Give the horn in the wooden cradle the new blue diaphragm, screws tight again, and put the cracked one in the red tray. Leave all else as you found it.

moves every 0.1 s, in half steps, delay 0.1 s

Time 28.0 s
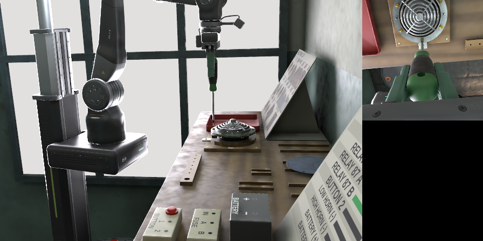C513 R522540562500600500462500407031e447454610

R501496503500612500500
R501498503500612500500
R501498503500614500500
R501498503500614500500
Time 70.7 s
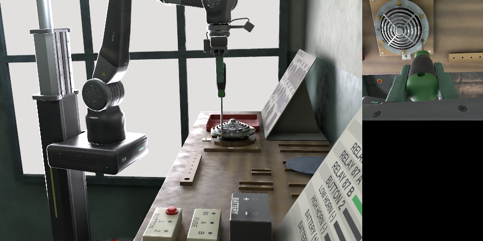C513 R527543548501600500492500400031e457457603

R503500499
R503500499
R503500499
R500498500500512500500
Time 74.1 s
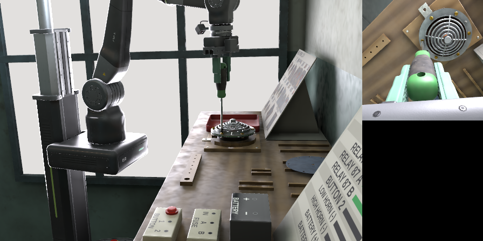C513 R528542548500600500568500574031e458457602

R499490502500586500500
R499496502500604500500
R497496501500608500500
R497496501500608500500
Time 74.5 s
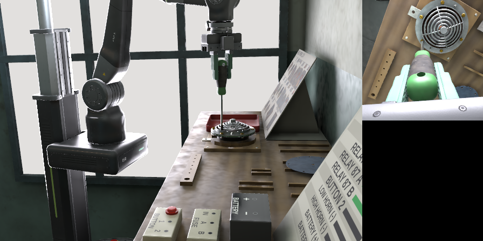C513 R528541548500600501598500519031e458457602

R499496502498606499500
R499498502500606500500
R496498502500608500500
R496496502500608500500
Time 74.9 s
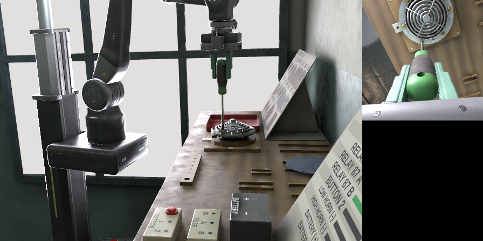C513 R528541548500600500581500441031e457457603

R498496503500608500500
R499496502500608500500
R499496502500606500500
R497496501500606500500
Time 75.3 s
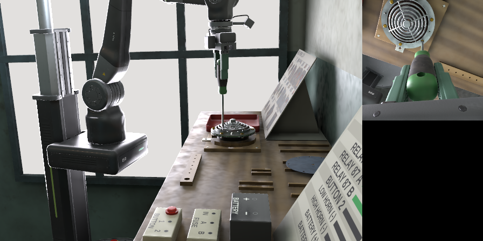C513 R528540548500600500510500401031e457457603

R497496501500608500500
R499496502500608500500
R499496502500608500500
R499496502500608500500
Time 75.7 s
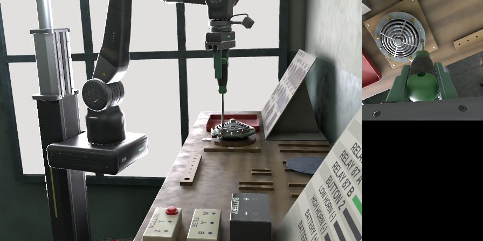C513 R528540548500600500434500425031e457457603

R499496502500608500500
R498496503500606500500
R499496502501606498500
R499496502501608498500
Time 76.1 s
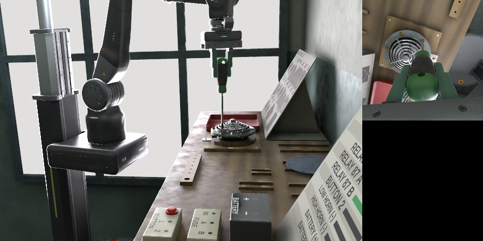C513 R528539548499600500400499498031e457457603

R497496501500608500500
R497496501499608502500
R497496501498608499500
R497498501498608499500
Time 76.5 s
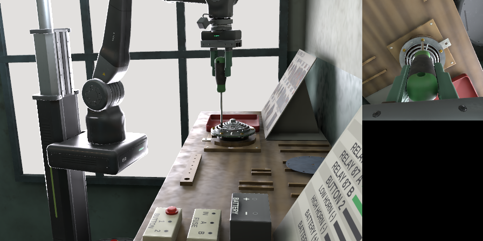C513 R528539548499600500431499572031e457457603

R494498501500608500500
R494498501500606500500
R493496503500600500500
R496496502500562500500
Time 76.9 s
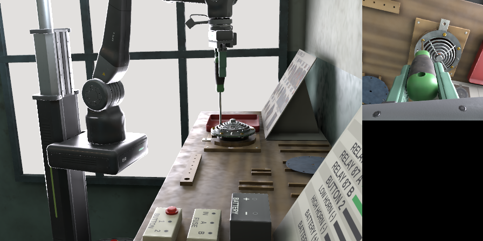C513 R527539548500600500506500600031e456457603

R499498502500520500500
hold
hold
R502510501
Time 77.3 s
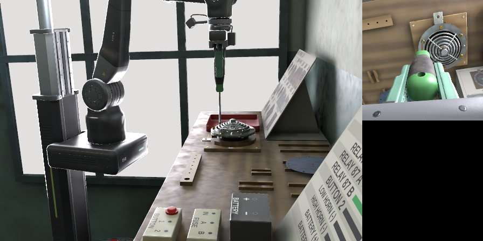C513 R527539548500600500523500597031e456457603

R506520502
R506520502
R501516503500494500500
R498510503500454500500
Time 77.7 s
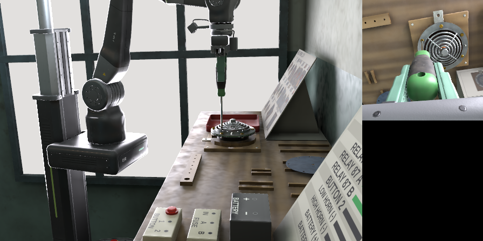C513 R528543548500600500521500598031e458458602

R497506505500412500500
R498504503500396500500
R496504502500392500500
R496504502500392500500
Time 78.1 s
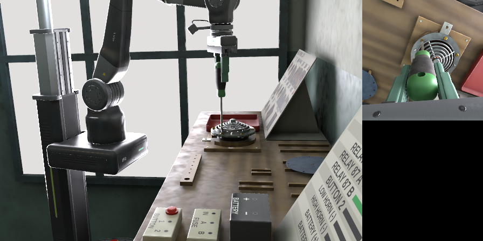C513 R528543548500600500450500587031e458457603

R496504502500392500500
R496504502500390500500
R494506501500390500500
R494506501500392500500
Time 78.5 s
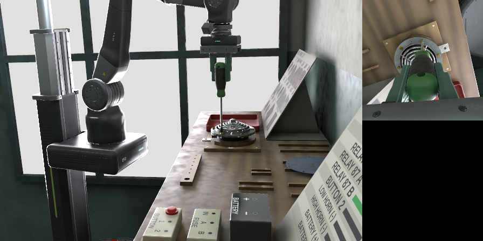C513 R527543549500600500402500522031e457457603

R497506501500392500500
R497506501500392500500
R497506501500392500500
R497506501502390501500
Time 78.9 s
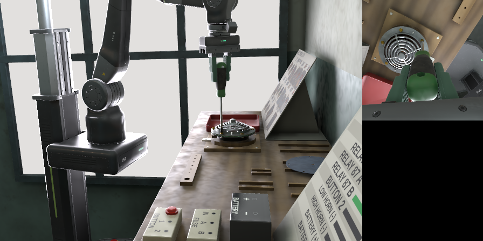C513 R527543549500600499417500444031e457457603

R497504501502390501500
R497504501502392501500
R497504501502392501500
R497504501502390501500
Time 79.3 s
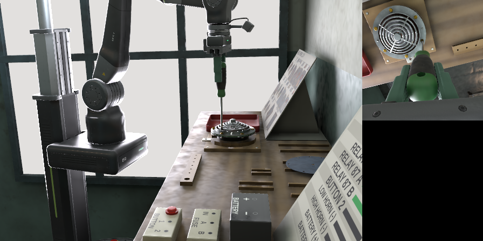C513 R527542548500600499486499401031e457457603

R497504501502390501500
R497506501502392501500
R499506502502392501500
R499506502502392501500
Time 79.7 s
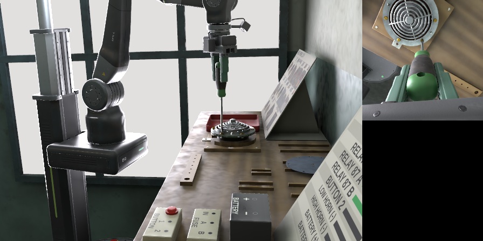C513 R527542548501600499563499423031e457457603

R501506503502390501500
R501506503501390503500
R501506503501392503500
R499504502502392501500
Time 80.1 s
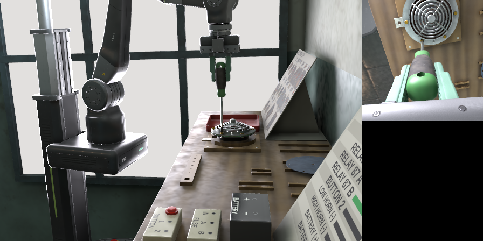C513 R527542548501600499600499495031e457457603

R499504502502392501500
R501504503501390503500
R499504504501398503500
R498496503502438501500
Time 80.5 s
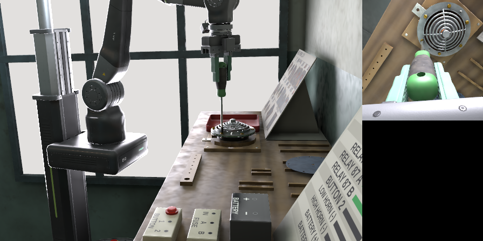C513 R528542548500600500573500568031e458457602

R496490502502486501500
R497488501500542500500
R496492499500586500500
R496496499500604500500
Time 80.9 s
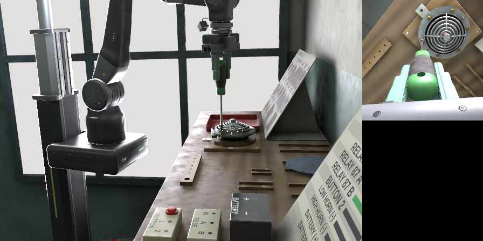C513 R527541548500600501588500548031e457457602

R496500499500606500500
R497500501500606500500
R497498501500608500500
R496496502499608502500
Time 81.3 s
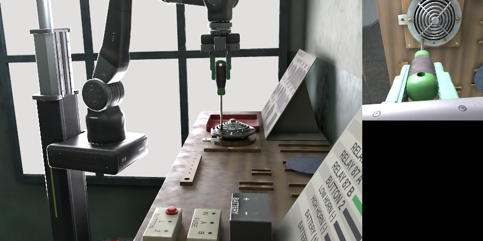C513 R527541547501600500595500468031e457457602

R495498504499606502500
R495500504500606500500
R496498502500608500500
R496498502500608500500
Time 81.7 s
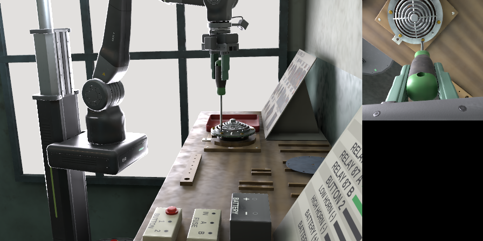C513 R527541548500600500541500409031e457457603

R498498503500608500500
R499498504500608500500
R499498504500608500500
R498498503500608500500
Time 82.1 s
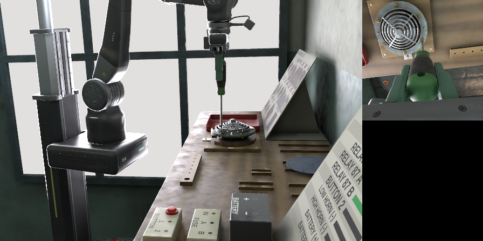C513 R527541548500600500460500408031e457457603

R499498504500606500500
R499498504500606500500
R501498503498608499500
R501498503498608499500
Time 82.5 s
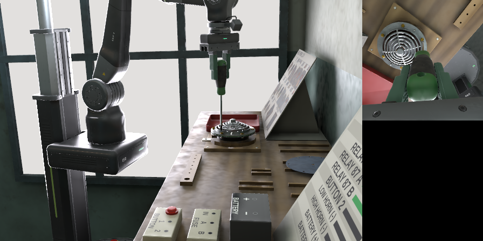C513 R527541549500600500406499467031e457457603

R501498503500608500500
R500498500501608498500
R500500500500608500500
R500500500500608500500
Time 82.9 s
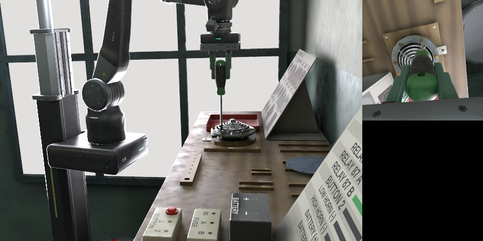C513 R527541548500600500412499548031e457457603

R502498501500606500500
R500498500500606500500
R498498499498608499500
R498498499498608499500
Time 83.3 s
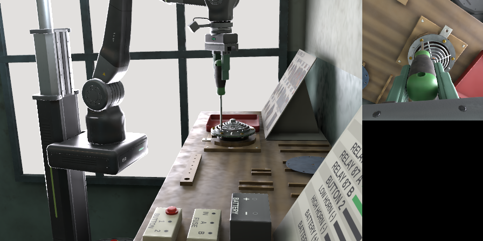C513 R528541548500600500475500597031e457457603

R498498499500600500500
R498506499500562500500
R499514502500514500500
R498512503500458500500
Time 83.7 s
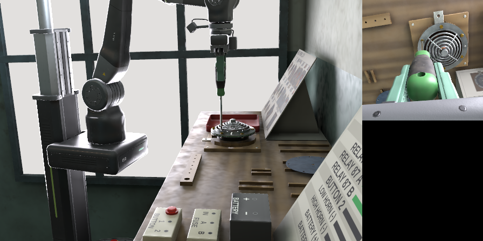C513 R528542548500600500521500598031e458457602

R498506503500412500500
R498506503500394500500
R498506503500392500500
R498506503500390500500
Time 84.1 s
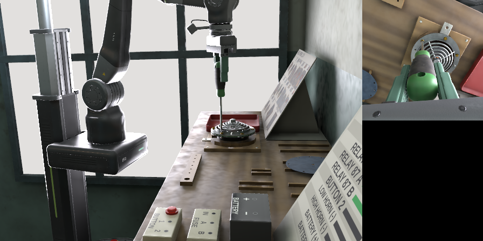C513 R528542548500600500451500587031e457457603

R498506503502390501500
R498506503502390501500
R498506503502398501500
R498506503500436500500
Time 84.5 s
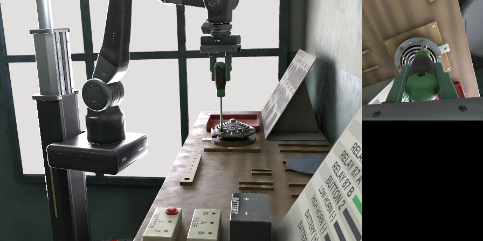C513 R527542548500600499403500525031e457457603

hold
hold
R499506502502498501500
hold
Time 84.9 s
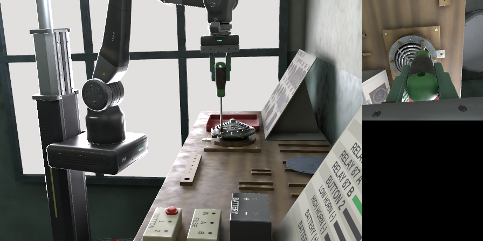C513 R527542549500600499401500516031e457457603

R497506501503490499500
R496506502502452501500
R496506502502412501500
R496506502502396501500
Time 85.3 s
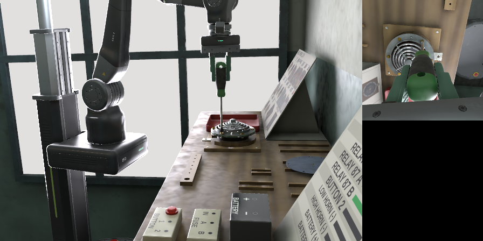C513 R527542548500600499402500481031e457457603

R494506501502392501500
R496506499502390501500
R497506501502390501500
R497506501501390503500
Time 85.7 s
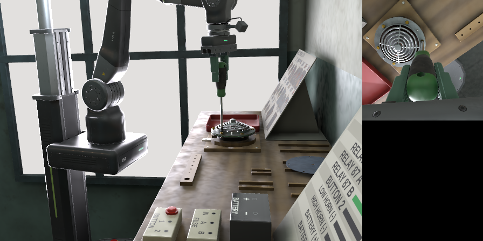C513 R527542548501600499447500415031e456457603

R497506501501390503500
R497506501501390503500
R497506501501390503500
R498506499501390503500
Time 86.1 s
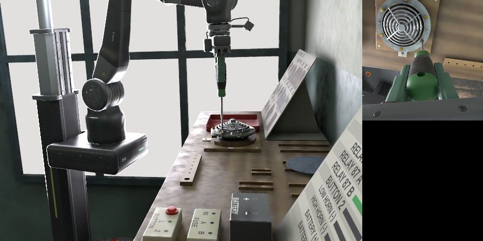C513 R527542548501600499527499404031e457457603

R498506499501392503500
R500506500499392502500
R500506500499390502500
R500506500499390502500
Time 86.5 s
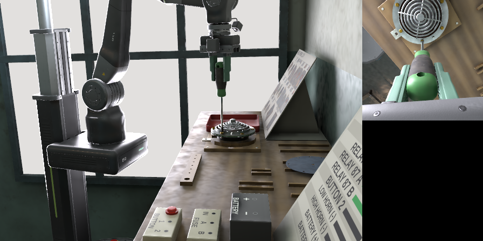C513 R527542548501600500589499455031e457457602

R499506502499390502500
R499506502499390502500
R501506503499390502500
R501506503499390502500
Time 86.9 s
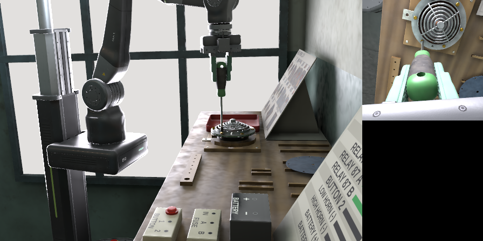C513 R527542548501600500594499535031e458457602

R501506503499398502500
R499504502500436500500
hold
R497506501500496500500
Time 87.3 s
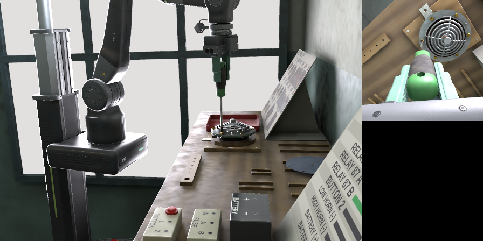C513 R528542548500600500567499575031e458457602

hold
R499504502
R499496502
R497490501500506500500
R497488501500544500500
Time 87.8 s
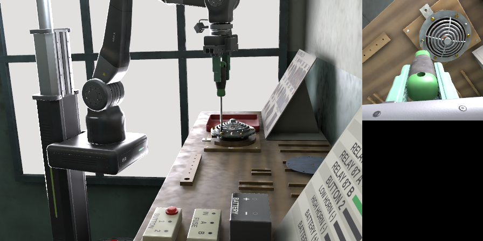C513 R528541548500600500568500573031e457457602

R497490501500586500500
R497494501500604500500
R496496499500606500500
R494498501500608500500
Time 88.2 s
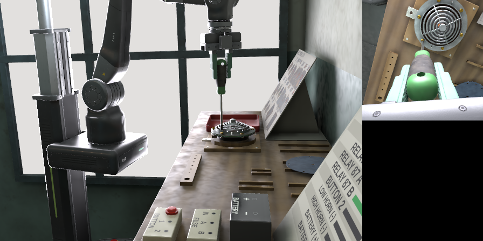C513 R527540547500600500600500509031e457457602

R496496502500608500500
R496496502500606500500
R496496502500606500500
R496498502500608500500
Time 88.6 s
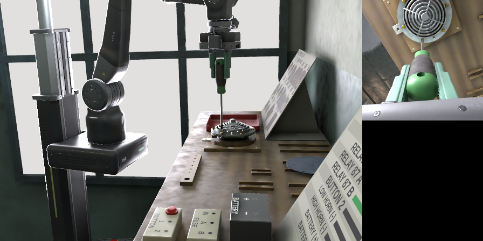C513 R527540548501600500574499433031e456457603

R496498502502608501500
R498496503502608501500
R498496503500608500500
R497496505500608500500
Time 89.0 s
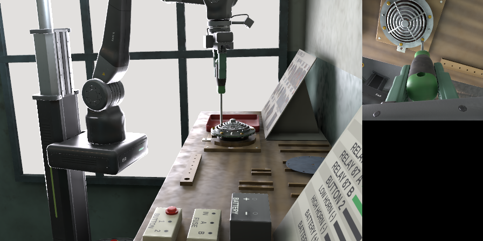C513 R527540548500600500501500400031e456457603

R497496505500608500500
R499496504500606500500
R501496503500606500500
R501496503500608500500
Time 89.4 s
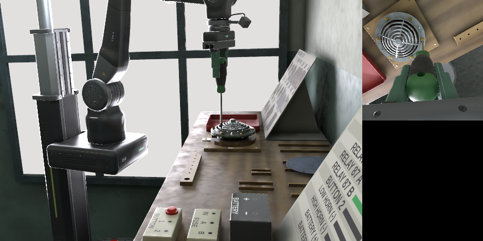C513 R527539548500600500427500432031e456457603

R502498504500608500500
R502498504500608500500
R501496503500608500500
R500496500500608500500
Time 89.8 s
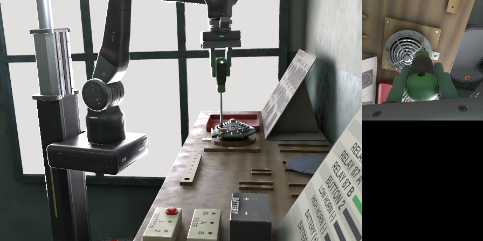C513 R527539549499600500400499508031e456457603

R500496500498608499500
R500498500498608499500
R497496501500606500500
R497496498500606500500
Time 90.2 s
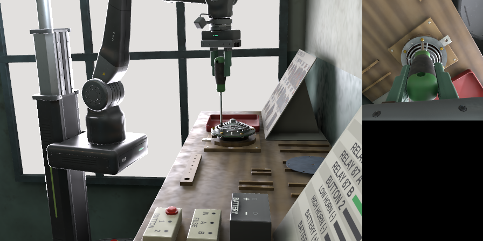C513 R528539548500600500438500579031e456457603

R497496498500608500500
R494496501500608500500
R494496501500600500500
R496498502498562499500
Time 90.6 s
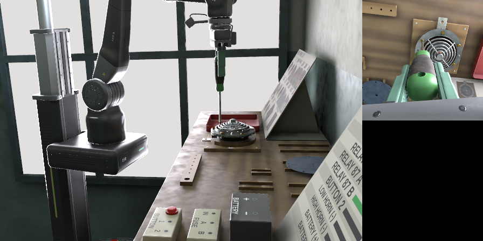C513 R527538548500600501514499599031e456457603

hold
R499498502500502500500
hold
R499500502
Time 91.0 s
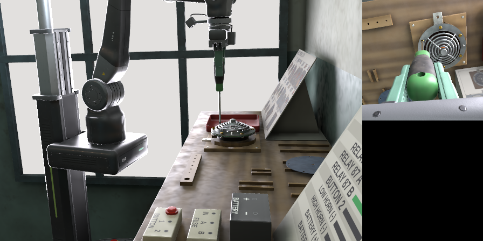C513 R527538548500600500523500597031e456457603

R503510499
R507520497500502500500
R506520499
R501516503500492500500
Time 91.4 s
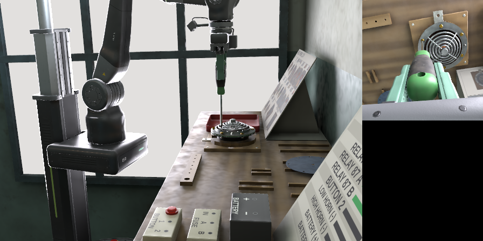C513 R528542548500600501524500597031e458458602

R498508503500454500500
R498506503500414500500
R498506503500394500500
R497506505500390500500
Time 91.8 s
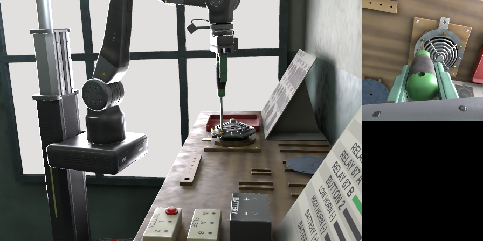C513 R528542548500600500469500595031e458457602

R497506505500392500500
R496506502500392500500
R496506502500392500500
R496504502500392500500
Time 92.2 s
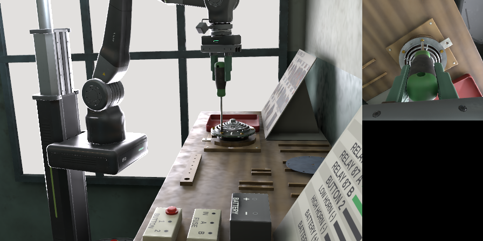C513 R528542549500600500409500542031e457457603

R497506501500390500500
R496506499500390500500
R496506499500392500500
R497506501500392500500
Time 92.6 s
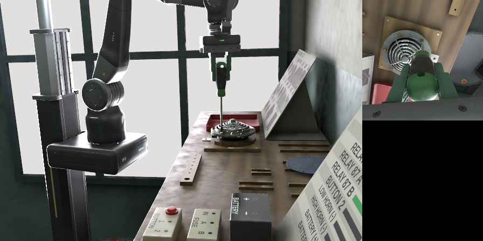C513 R527542549500600500408500462031e457457603

R498506499500390500500
R498506499500390500500
R498506499500392500500
R498506499500392500500
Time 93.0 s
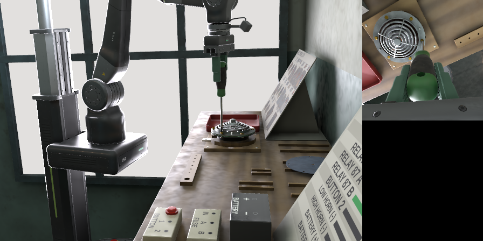C513 R527542548500600499466499406031e457457603

R498506499502392501500
R498506499502390501500
R500506500500390500500
R500506500500392500500
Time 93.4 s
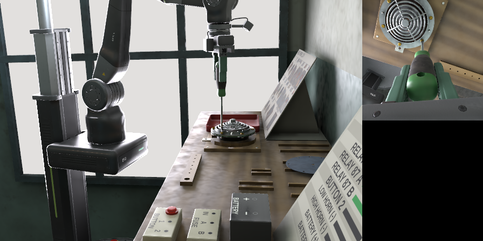C513 R527542548501600500546499411031e457457603

R500506500500392500500
R500506500502390501500
R501506503500390500500
R501506503500392500500
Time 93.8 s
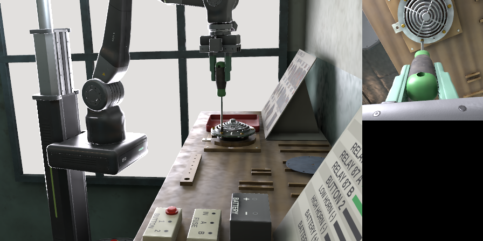C513 R527542547501600500597499474031e457457602

R501506503500392500500
R501506503501390503500
R499506504501390503500
R499504504500400500500
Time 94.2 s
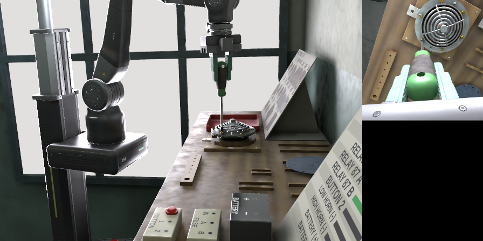C513 R528542547500600500584500554031e458457602

R498498503502438501500
R499492502502484501500
R497490501500542500500
R496492499500586500500
